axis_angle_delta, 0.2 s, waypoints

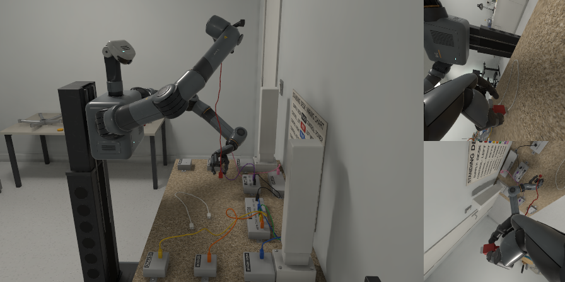R 531 94 738, 10 96 26, 13 25 -96, 7, tips 15 29 123, 25 59 125, 6 45 64, -14 43 56. L 491 86 123, 3 -67 -75, 95 24 -18, 19, tips 16 -22 124, 26 -71 125, 6 -44 75, -13 -40 66. Base. Camera 497 -1399 808, -3 94 -34, 100 3 0

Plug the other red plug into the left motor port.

right position: 0.0 0.0 0.0; gripper: 0.0; thumb: 0.3 1.0 -0.2; index: -0.1 -1.1 -0.4; ring: 0.0 0.0 0.0
left position: 0.0 0.0 -0.1; rotation: -0.99 -0.14 -0.01 2.2; gripper: 1.8; thumb: 0.0 0.0 0.0; index: -0.1 0.0 0.0; middle: 0.0 0.0 -0.1; ring: 0.0 0.0 -0.1
base: 0.0 0.0 0.0
